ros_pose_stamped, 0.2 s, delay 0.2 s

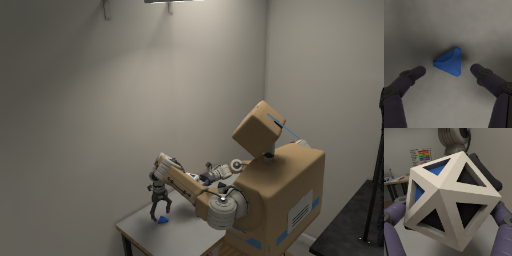R 459 15 162, 15 99 8, 98 -14 -15, 87, tips 0 -51 145, 0 52 146. L 511 173 43, 0 1 -100, 4 -100 -1, 65, tips 0 41 146, 0 -41 147. Base. Camera -529 935 1020, 67 -64 -38, -71 -70 -5
right_pose: {position: {x: 0.4586, y: 0.0154, z: 0.1617}, orientation: {x: -0.545, y: -0.402, z: -0.522, w: 0.519}}
right_gripper: {position: 0.0866}
right_thumb: {thumb_x: 0.0000, thumb_y: -0.0514, thumb_z: 0.1452}
right_index: {index_x: 0.0000, index_y: 0.0518, index_z: 0.1459}
left_pose: {position: {x: 0.5108, y: 0.1726, z: 0.0430}, orientation: {x: -1.000, y: -0.020, z: -0.001, w: 0.007}}
left_gripper: {position: 0.0653}
left_thumb: {thumb_x: 0.0000, thumb_y: 0.0412, thumb_z: 0.1462}
left_index: {index_x: 0.0000, index_y: -0.0408, index_z: 0.1466}
base: {forward: 0.0000, left: 0.0000, turn_left: 0.000}

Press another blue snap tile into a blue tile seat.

right_pose: {position: {x: 0.4586, y: 0.0153, z: 0.1622}, orientation: {x: -0.545, y: -0.402, z: -0.522, w: 0.519}}
right_gripper: {position: 0.0720}
right_thumb: {thumb_x: 0.0000, thumb_y: -0.0221, thumb_z: 0.1436}
right_index: {index_x: 0.0000, index_y: 0.0022, index_z: 0.1353}
left_pose: {position: {x: 0.5102, y: 0.1741, z: 0.0271}, orientation: {x: -1.000, y: -0.022, z: 0.000, w: 0.010}}
left_gripper: {position: 0.0550}
left_thumb: {thumb_x: 0.0000, thumb_y: 0.0362, thumb_z: 0.1462}
left_index: {index_x: 0.0000, index_y: -0.0358, index_z: 0.1466}
base: {forward: 0.0001, left: 0.0000, turn_left: 0.000}
